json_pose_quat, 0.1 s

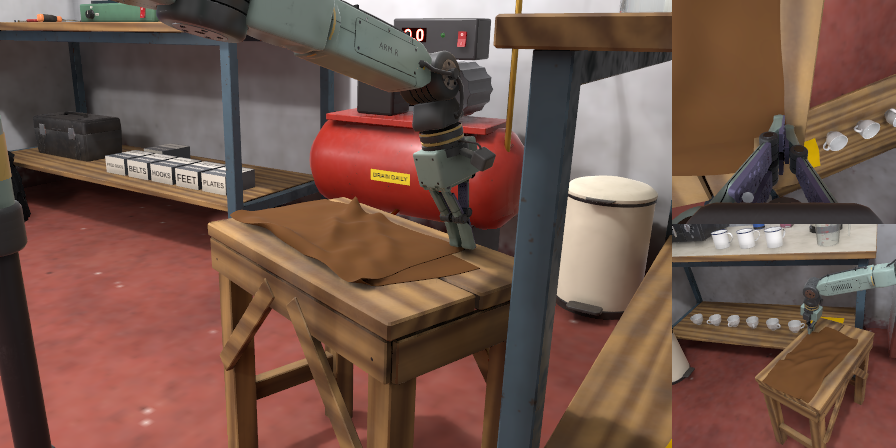R 369 -715 500, -5 -26 -97, 43 -88 21, 0. Camera -510 -348 808, 94 -18 -30, -19 -98 0
{"arm": {"position": [0.369, -0.715, 0.500], "rotation": [0.121, 0.967, 0.218, -0.052], "gripper": 0.000}}

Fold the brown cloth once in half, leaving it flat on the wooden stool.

{"arm": {"position": [0.354, -0.720, 0.499], "rotation": [0.121, 0.969, 0.209, -0.053]}}
